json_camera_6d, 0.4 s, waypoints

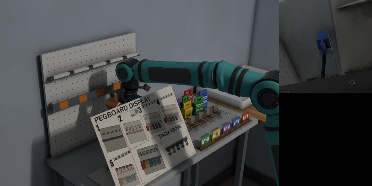R -41 116 1555, 0 92 39, 72 28 -64, 4. Camera 1672, 0 -92 -40
{"arm": {"position": [-0.041, 0.116, 1.555], "rotation": [0.698, -0.281, 0.659, 0.716, 0.277, -0.641], "gripper": 0.004}}

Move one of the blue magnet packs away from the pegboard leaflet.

{"arm": {"position": [0.038, 0.036, 1.661], "rotation": [0.712, -0.273, 0.647, 0.702, 0.281, -0.654], "gripper": 0.000}}
